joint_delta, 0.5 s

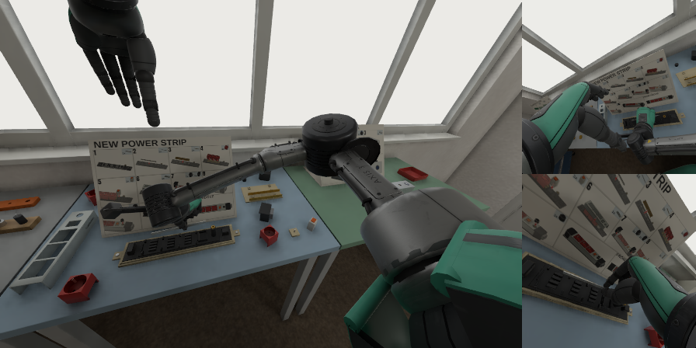R joints 107 30 -113 107 52 -83 109, 535 -94 83, 4 -5 -100, 90 -42 6, 0, tips 15 41 125, 17 53 125, 6 44 66, -10 41 59, -22 41 54. L joints 113 3 -60 81 61 -112 66, 492 -73 425, 0 0 -100, -100 0 0, 96, tips 15 12 123, 21 -106 124, 4 -106 125, -13 -107 122, -28 -104 102. Torso joints 220. Base. Camera 144 -52 509, 66 -51 -55, -57 -82 9

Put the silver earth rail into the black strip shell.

R449436493435468512522500t501506498i501495498m500500500r500500500l501500500 L499501500502500500501500 B500500500
